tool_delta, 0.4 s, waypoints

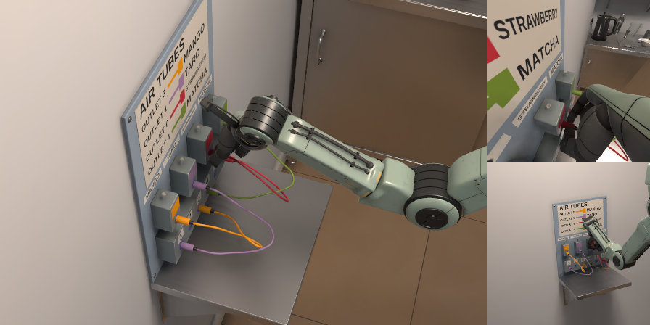R -44 1119 956, -51 86 -6, 35 26 90, 0, tips 21 42 128, 24 67 131, 8 54 76, -14 52 67. Camera 1291, 1 77 64, 100 -1 0

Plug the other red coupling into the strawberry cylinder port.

R508501505500500500501t505523487i505479485m500500500r500501500
